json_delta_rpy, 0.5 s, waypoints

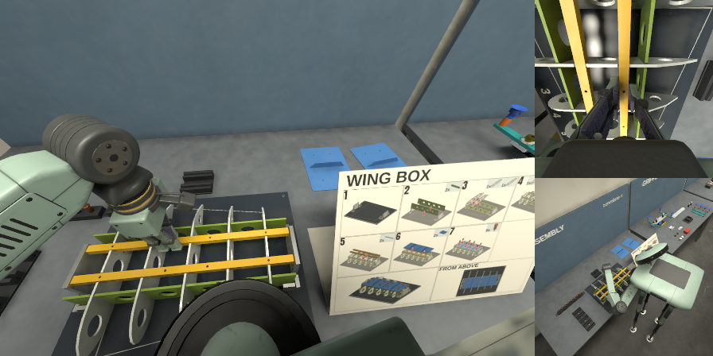R 466 117 79, -1 0 -100, 98 -20 -1, 13. Base. Head -17 49. Camera 231 -23 481, 63 -20 -75, -30 -96 0

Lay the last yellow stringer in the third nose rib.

{"arm": {"position": {"x": 0.2, "y": -0.1, "z": -0.1}, "rotation": {"roll": -0.1, "pitch": 0.0, "yaw": 0.0}, "grip": 0.24}, "base": {"forward": -0.4, "left": 0.4, "turn_left": 0.0}, "head": {"pan": 0.5, "tilt": -0.1}}
